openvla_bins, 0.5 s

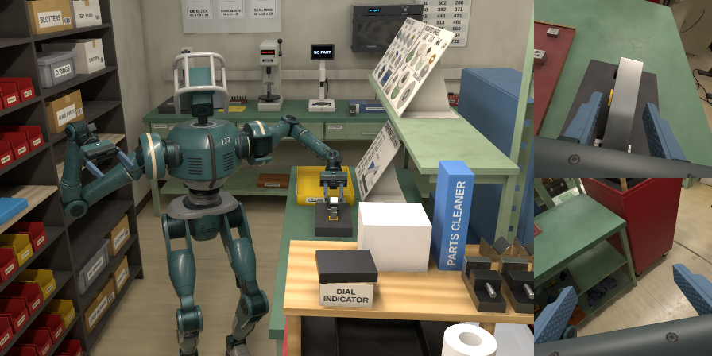R -488 -24 1635, 71 64 -29, -57 29 -77, 110. L 264 77 2008, -8 76 -65, -99 -2 10, 48. Base. Camera 887, -2 -94 -35

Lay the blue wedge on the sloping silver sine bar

128 128 128 128 128 128 255 179 94 116 111 86 112 125 128 128 128
